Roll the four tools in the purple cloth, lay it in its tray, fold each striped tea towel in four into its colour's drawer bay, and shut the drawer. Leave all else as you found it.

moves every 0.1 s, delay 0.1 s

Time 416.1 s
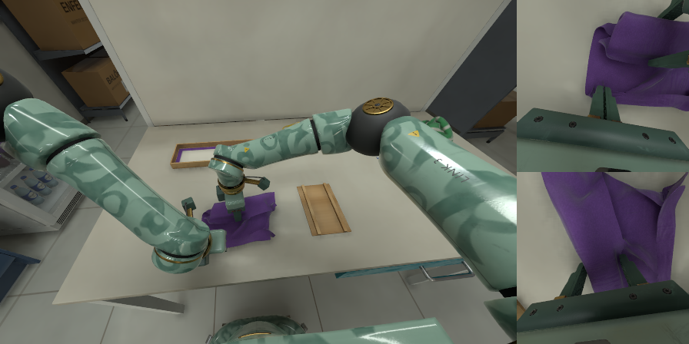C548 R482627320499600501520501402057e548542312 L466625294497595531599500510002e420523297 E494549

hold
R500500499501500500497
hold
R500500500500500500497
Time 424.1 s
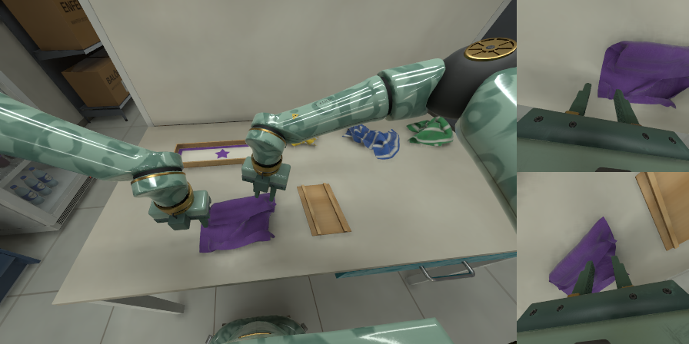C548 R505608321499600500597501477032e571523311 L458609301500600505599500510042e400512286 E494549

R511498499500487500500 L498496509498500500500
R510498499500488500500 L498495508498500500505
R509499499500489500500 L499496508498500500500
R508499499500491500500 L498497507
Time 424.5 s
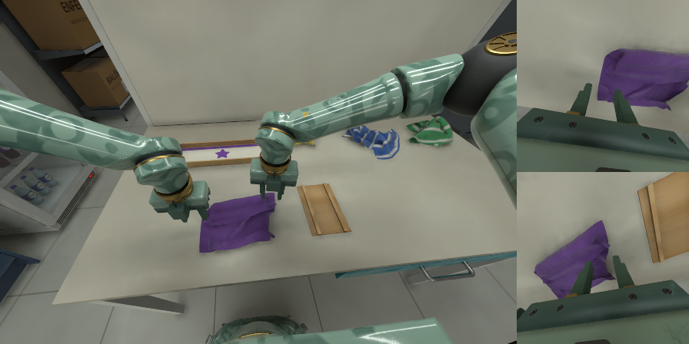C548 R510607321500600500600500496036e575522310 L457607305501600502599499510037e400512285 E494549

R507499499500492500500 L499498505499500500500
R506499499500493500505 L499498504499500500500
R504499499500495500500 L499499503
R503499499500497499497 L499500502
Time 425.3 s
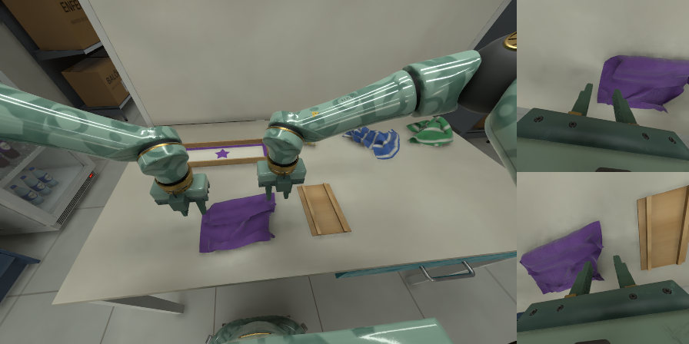C548 R513607320500600500600500510038e577521309 L457607308501600500600499510037e400512285 E494549

hold
R500503500 L500503499
R500507501500500501503 L501506499
R500511501 L502510500
R500512502500500500494 L502513501499500500503
R500514502 L502516500e502514506
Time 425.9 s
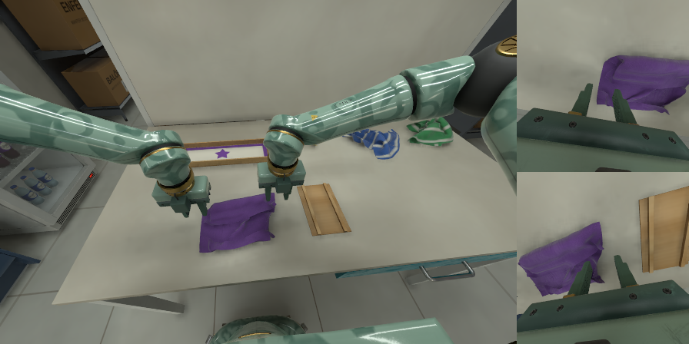C548 R513611321499600500600501510041e576524310 L457610308500600500600500510037e401515287 E494549

R500515503 L502517499500500500494
R500517502 L503518499
R499517502 L503518499
R499517502 L503518499e501518505
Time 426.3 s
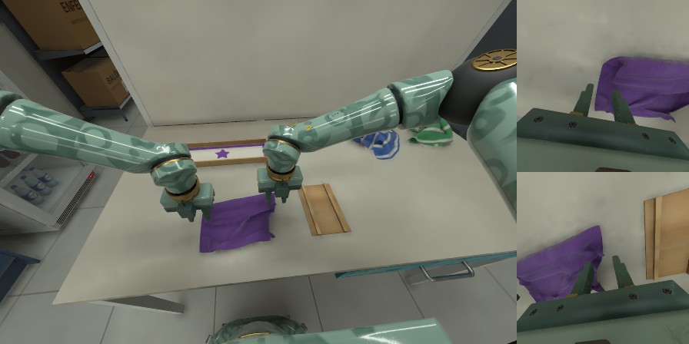C548 R513618322500600499600500510035e575528311 L458618308500600499600500510034e403521290 E494549

R499515502500500500497 L502516499e497521503
R500514501500500500507 L501515499
R500511502 L501513499500499500503
R500508501 L502509499
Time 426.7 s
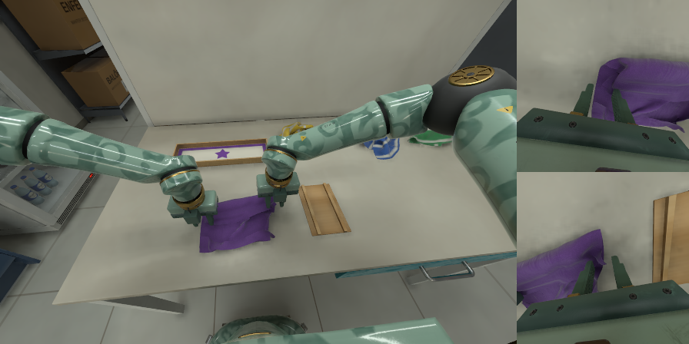C548 R513624323500600499600500510032e574532311 L459624308500600499600500510034e403527291 E494549

R500505500 L502505500500500500495
hold
R500501500
hold
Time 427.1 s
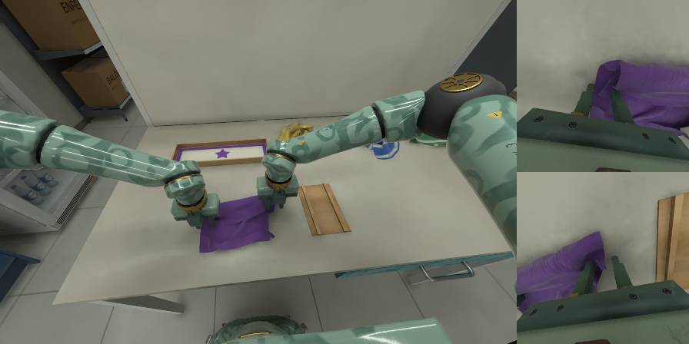C548 R513626323500600499600500510032e573534312 L459627308500600499599500510032e403529292 E494549

hold
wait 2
R500499499500500500497 L501500500500500500497
R499499499500500500492 L501500500500500500492
L502499499
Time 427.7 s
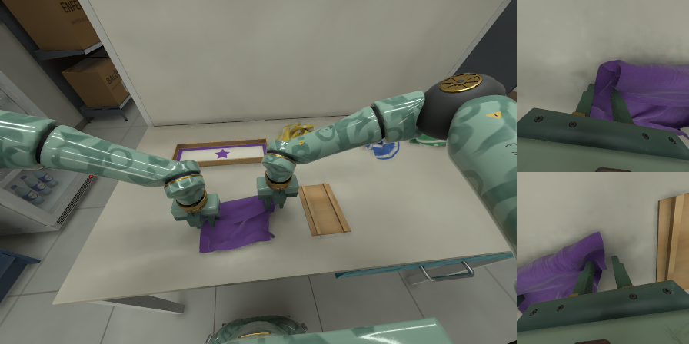C548 R513626323500600499600500510031e573534312 L460627308500600499599500510029e404529292 E494549

R499500500501500500495 L503499499501500500495
R498500500 L503500500
R498500499500500501493 L503500500500500500493
R498499499 L503499500
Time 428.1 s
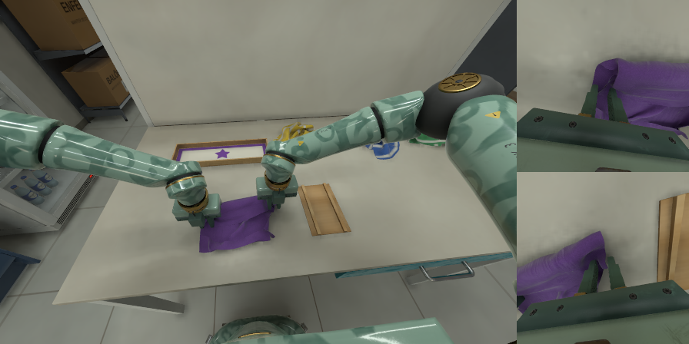C548 R512626323500600500600500510019e572534312 L461627308500600500599500510019e404529292 E494549

R499499499500500500497 L503499500500500500497
R499500499 L503499500
R499500500500500500497 L503500500500500500497
R499500500
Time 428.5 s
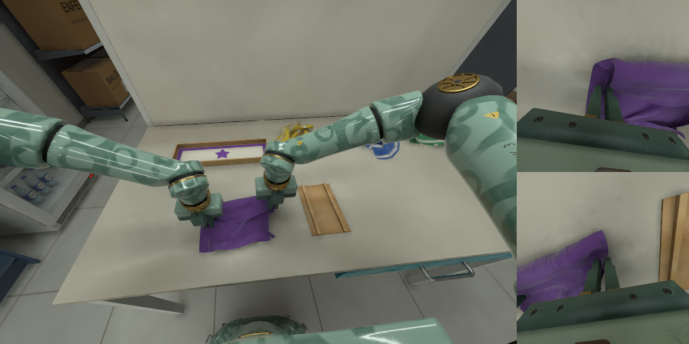C548 R511626323499600500600501510008e572534312 L462627308500600500599500510008e405529293 E494549

R499500499 L502499500
R498500499 L502499500
L502500500501500500500
hold
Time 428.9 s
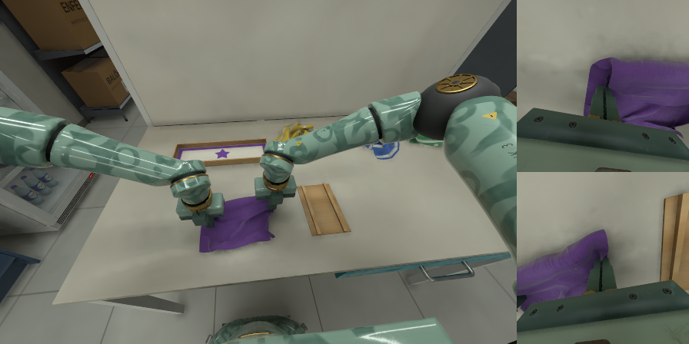C548 R511627323499600500600501510002e572534312 L463627309500600500599500510002e406529293 E494549

hold
hold
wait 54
R499497500 L501496500
R499494500 L501493501500501500500
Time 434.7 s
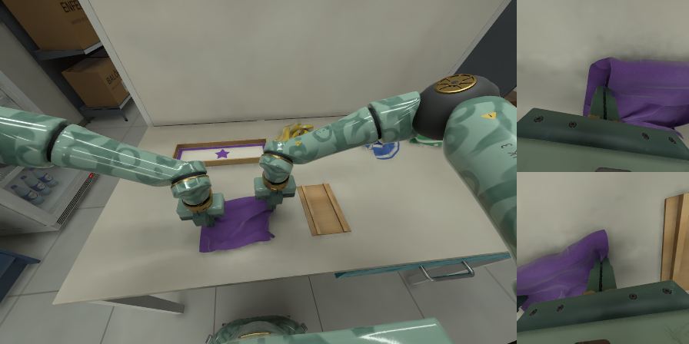C548 R511627323499600500600501509002e572534312 L463627309500600500599500510002e406529293 E494549

R500492500 L500490502
R500491500 L499488502
R500489501501499499500 L499486502
R500488501 L499486503499500500500
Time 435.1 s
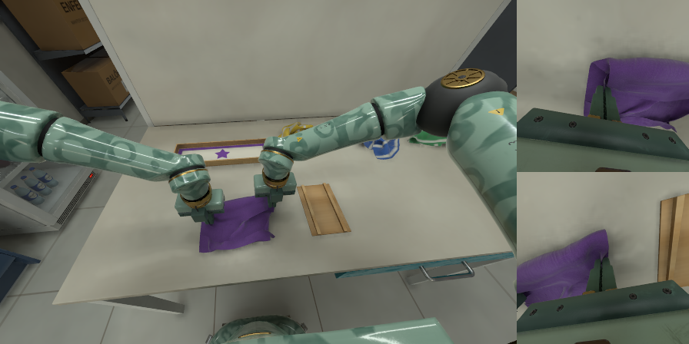C548 R510623324499600500600501510002e572532312 L463622309500600500600500510002e406527293 E494549

R499489502500500500500 L499486505
R499489504 L499487507499500500500
R500488507498500500500 L499487509499500500500
R500488508 L499486511498500499500
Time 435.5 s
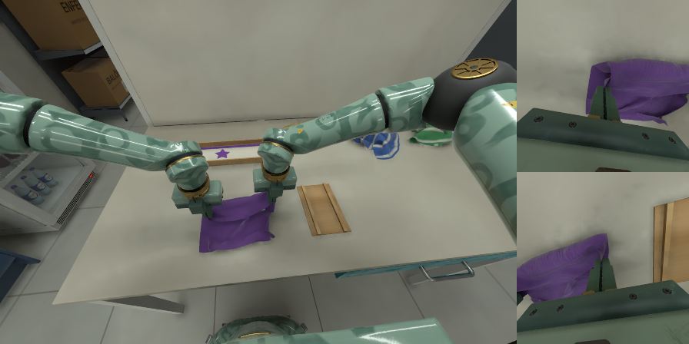C548 R510618325499600500599501510002e572529311 L462617312500600499600500509002e405523292 E494549

R499489509498500500500 L499487513
R498489510498500500500 L498488514498500500500
R498491510498500499500 L499490513498500500500
R499494510498500499500 L500493512498500500500
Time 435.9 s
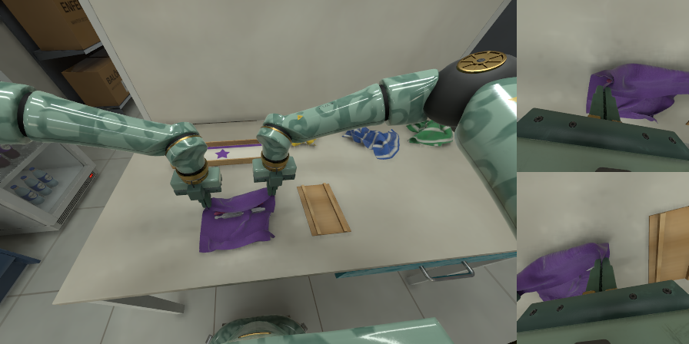C548 R510614329500600497599501510002e572527311 L462612318501600496600499510002e405521291 E494549

R499498509498500500500 L500497512498500500500
R499500509498500500500 L499499512498500500500
R499500510498500500500 L499500513498500500500
R499500511498500500500 L499500513498500500500
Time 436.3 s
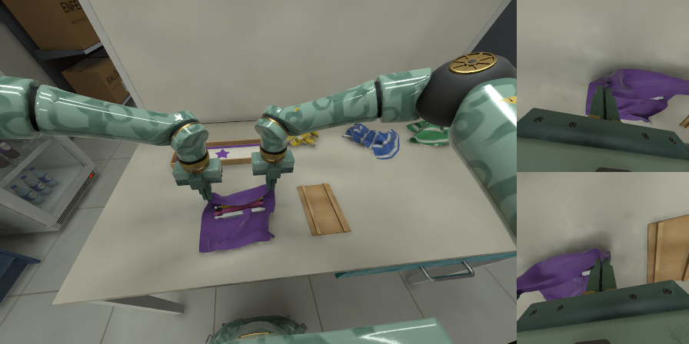C548 R509613334500600493599500510002e569528312 L462610324501600492600499509002e407522292 E494549

R500501511497500500500 L499501513498500500500
R500502511 L499502513497500499500
R499503511498500500500 L499503513
R498503511498500499500 L499503512498500500500
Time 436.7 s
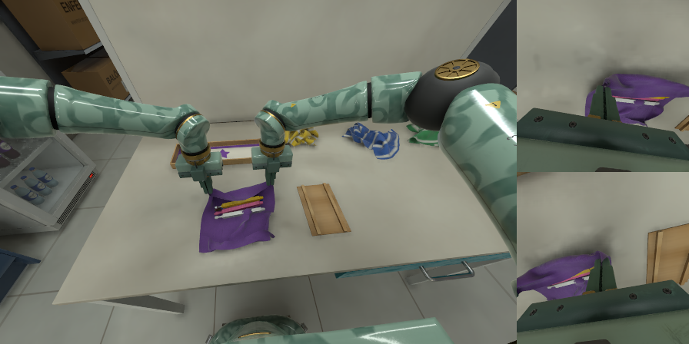C548 R509614338500599490599501510002e567530312 L461611329502599489600499510002e409524294 E494549

R499503509498500499500 L498503511
R499504508498500500500 L498503511499500500500
R500504507 L498505511499500500500
R500505507499500500500 L498507510498500500500
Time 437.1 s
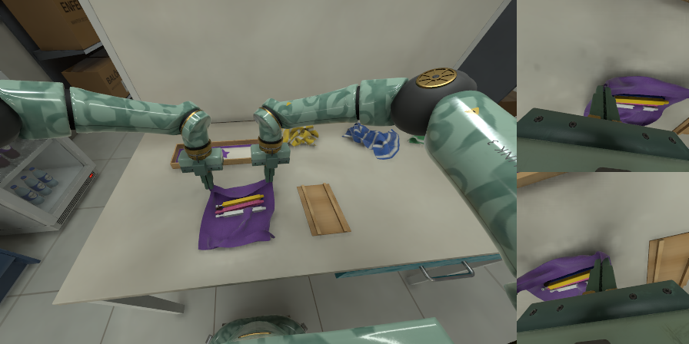C548 R509616342501599486599501510002e563532313 L460613334502599486600499509002e412526295 E494549

R500507507 L499509510
R499508507499500500500 L500510510499500500500
R499508507 L500512509
R499509506 L500512509
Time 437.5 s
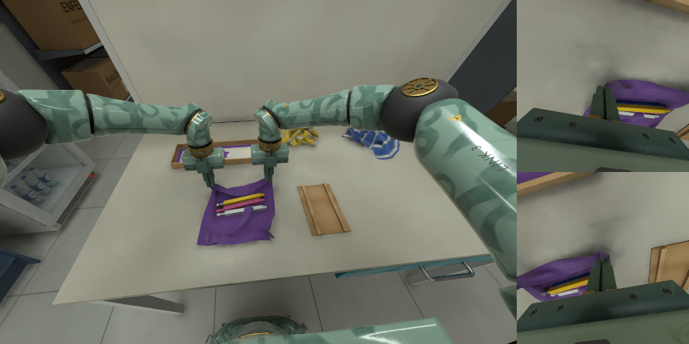C548 R508619346501599484599501510002e560535313 L460617338502599484600499510002e416531297 E494549

R499508505499500499500 L499511508500500500500
R500506504 L500509506
R500505503 L500507504500500500500
R500503502 L500505503500500500500
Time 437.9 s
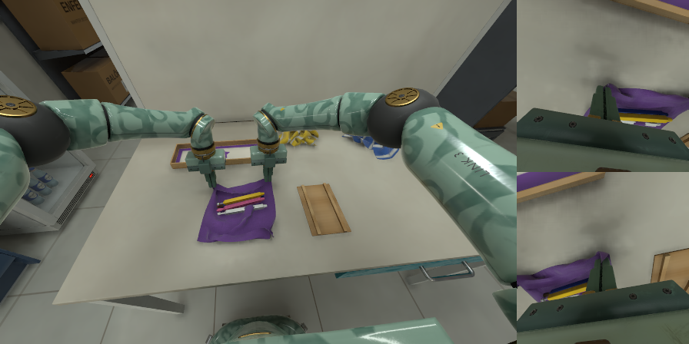C548 R508622348502599483599500510002e557539313 L460622341502599483600499510002e419535299 E494549

hold
hold
L500499500
hold
R500500500
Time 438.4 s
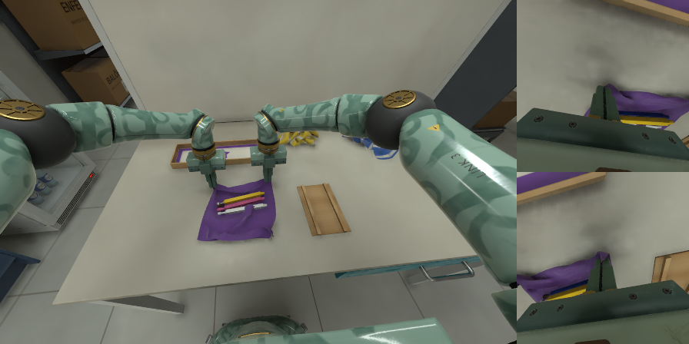C548 R508623348502599483599500510002e556540313 L460623342502598483600499510002e420537299 E494549

R500501500 L500500500
R500502500 L500501500
R499503501500501501500 L500501500
R499504501 L499502501
R499504500 L499502501
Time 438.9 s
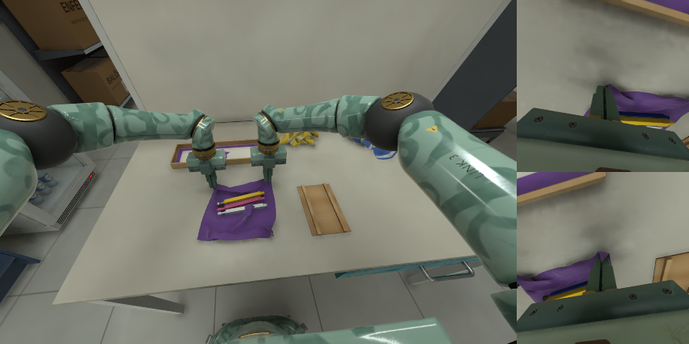C548 R508624349501599483600500510002e556541313 L460623342502598483600499510002e421537299 E494549

R500502500501500500508 L500502500499499500500
R501500501 L500502500
R503499501501500500516 L500502500
R504499501501500500500 L499502500
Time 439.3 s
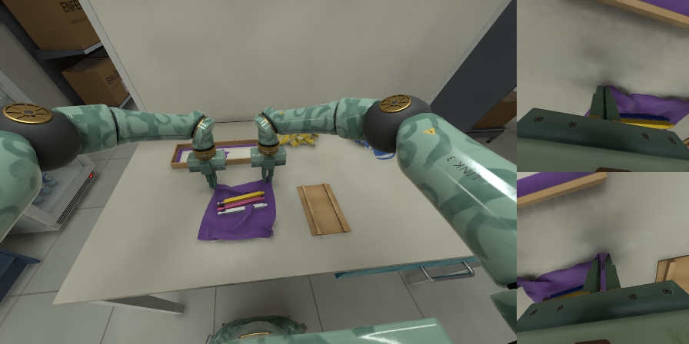C548 R508625349501599484600501509010e556542313 L460624343502598482599500510002e421538299 E494549

R504498501502500500500
R503495500502502500500
R502491499503505500504
R502487498503508499500
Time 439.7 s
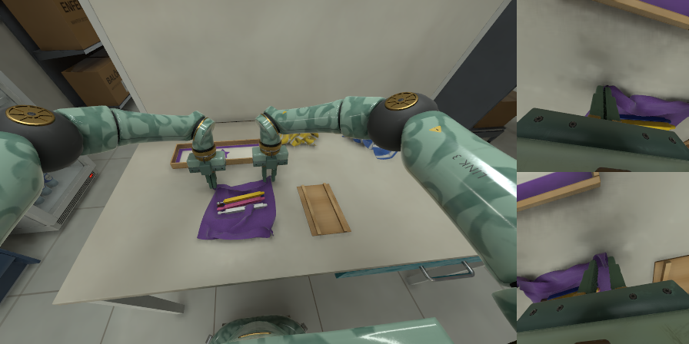C548 R509624349500599487600501507024e559539313 L459625343502598482599500510002e421539299 E494549

R502484498504510499500
R501486498503511499500
R501489498503511499500
R501494496502512499500
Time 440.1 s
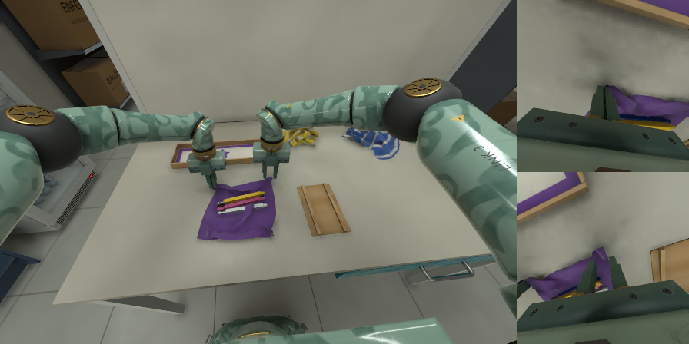C548 R510619349500600491600499494024e562535313 L459625343502598482599500510002e421539299 E494549

R500497495501512500500
R499499494501513500500
R498500493501514499500
R498500491501514499500
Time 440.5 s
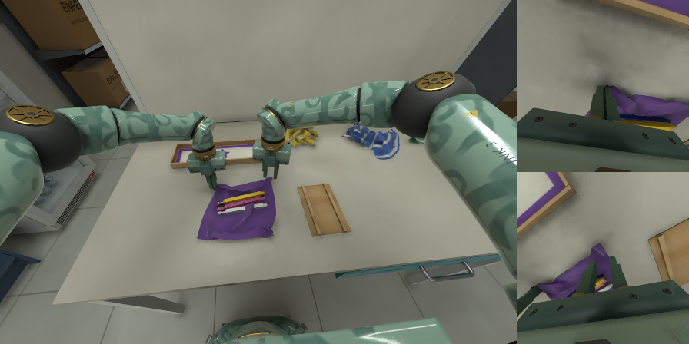C548 R510617347500600494597499476024e564533313 L459625343502598482599500510002e421539299 E494549

R498499490501515499500
R497499490501516500500
R497499489501516500500
R497499488501517499500
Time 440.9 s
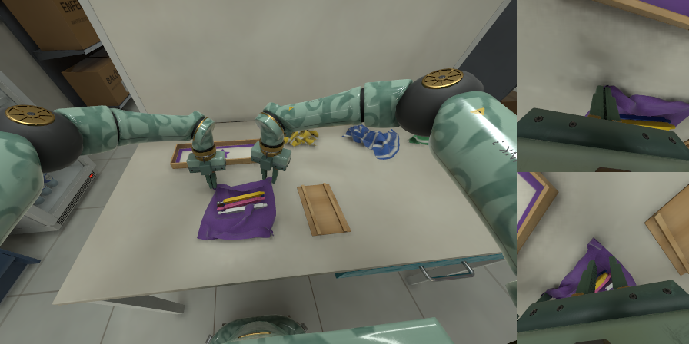C548 R508617343499600496588499453024e566532313 L459625343502598482599500510002e421539299 E494549

R497499488501517499500
R496499488501517500500
R496499487501517500503
R496500486501517500500
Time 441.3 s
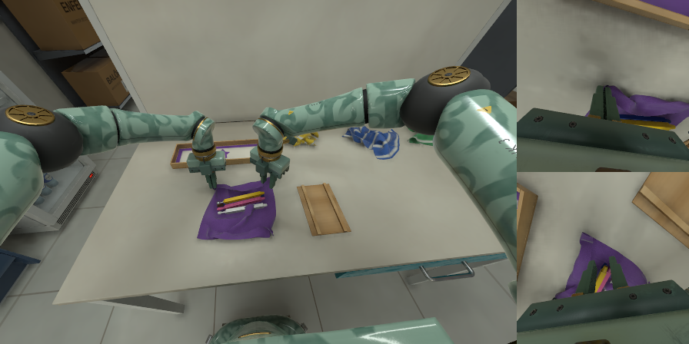C548 R507617338499600497575499434024e567532312 L459625343502598482599499510002e421539299 E494549

R496500486501517500496
R496500487500517500500
R496499488500516499500
R496500487500515499500
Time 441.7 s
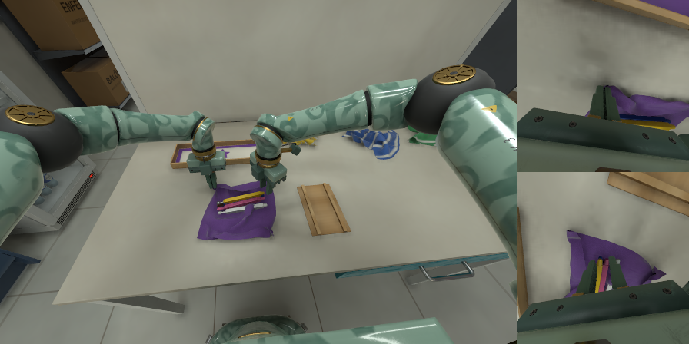C548 R505617333499600499556499417023e568531312 L459625343502598482599500510002e421539299 E494549

R496499487501514500500
R496499488501513500500
R496499489500512500500
R496500491500511500500
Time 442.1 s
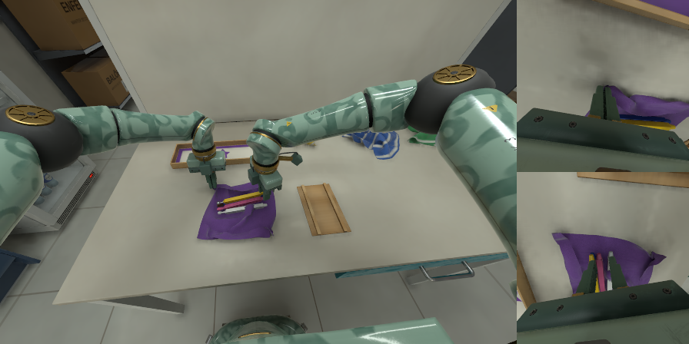C548 R504617328500600500538500407023e567531312 L459625343502598482599500510002e421539299 E494549

R497500492500509500500
R498499493500507500500
R498499494500506500500
R499499496500505500500
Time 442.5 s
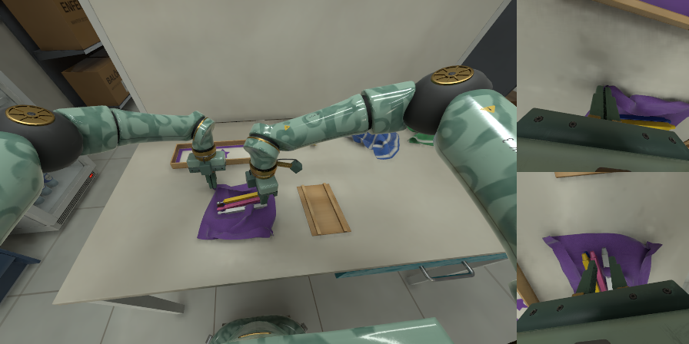C548 R502617324500600500524500403023e567532312 L459625343502598482599500510002e421539299 E494549

R499499497
R500499499500501500500
hold
hold
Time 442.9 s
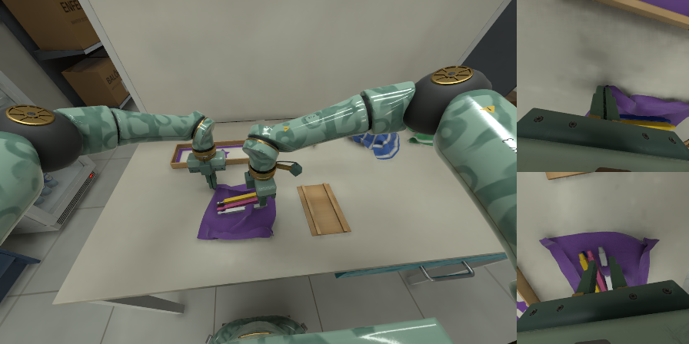C548 R502617323500600500520500402023e567532312 L459625343502598482599500510002e421539299 E494549

R500500499
hold
hold
hold
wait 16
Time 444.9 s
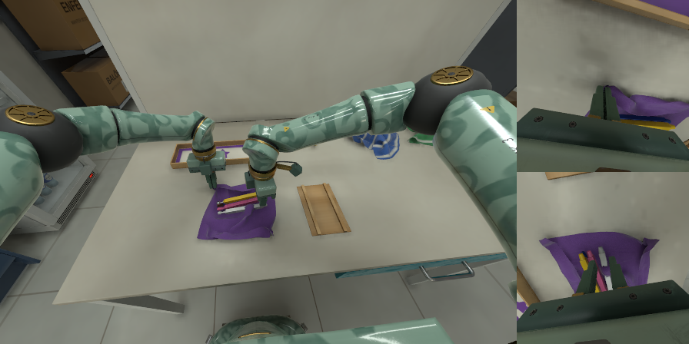C548 R502617323500600500520500402023e567532312 L459625343502598482599500510002e421539299 E494549

hold
hold
hold
hold
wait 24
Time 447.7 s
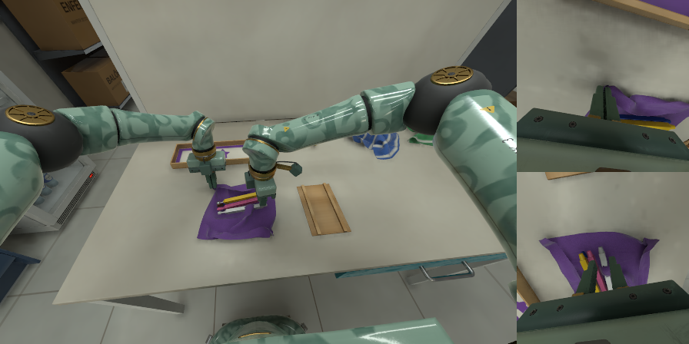C548 R502617323500600500520500402023e567532312 L459625343502598482599500510002e421539299 E494549

hold
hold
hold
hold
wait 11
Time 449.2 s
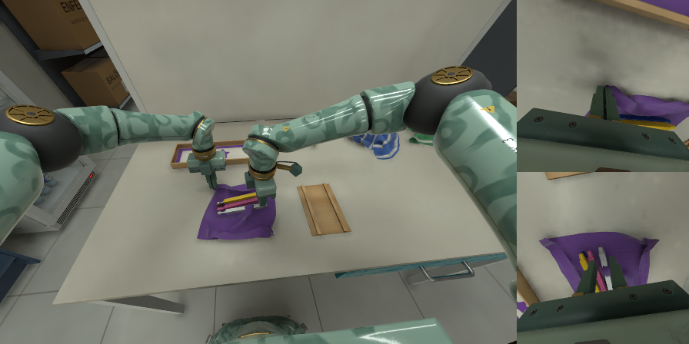C548 R502617323500600500520500402023e567532312 L459625343502598482599500510002e421539299 E494549

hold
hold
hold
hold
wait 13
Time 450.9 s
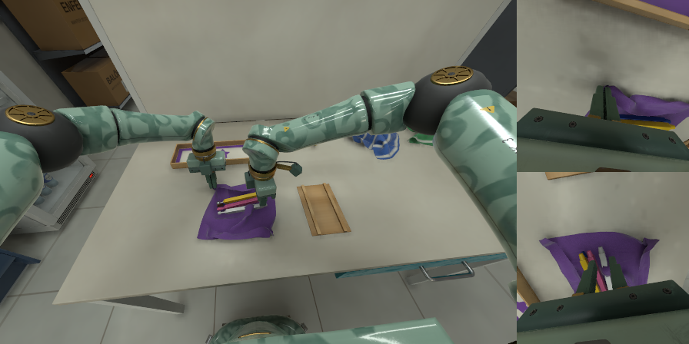C548 R502617323500600500520500402023e567532312 L459625343502598482599500510002e421539299 E494549

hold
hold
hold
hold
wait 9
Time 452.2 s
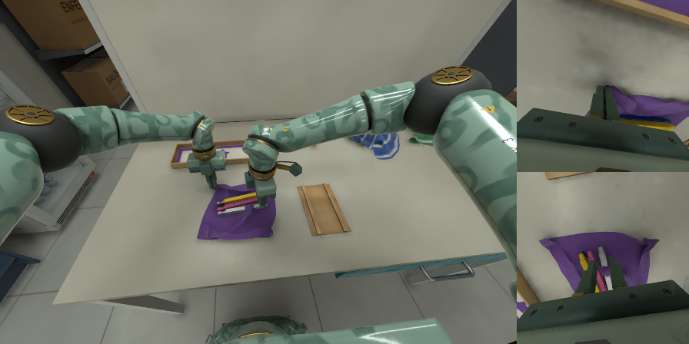C548 R502617323500600500520500402023e567532312 L459625343502598482599500510002e421539299 E494549

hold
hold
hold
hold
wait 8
